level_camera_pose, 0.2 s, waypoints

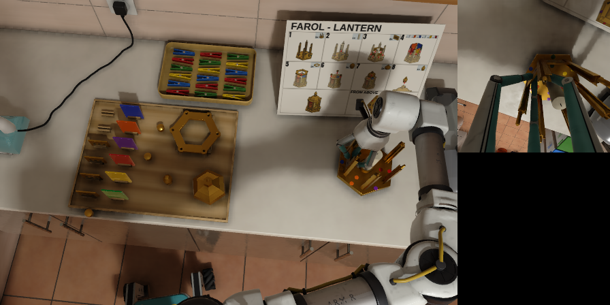R 342 1069 401, -4 100 1, 98 4 -20, 0, tips 0 -7 199, 3 4 199, -5 4 198. Base. Camera 2041, 0 93 36, 100 0 0
R586767350496600501598504480000t500500500i500500500m500500500 B500500500

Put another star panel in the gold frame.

R586770350496600501598504480009t501515494i485489492m514491493
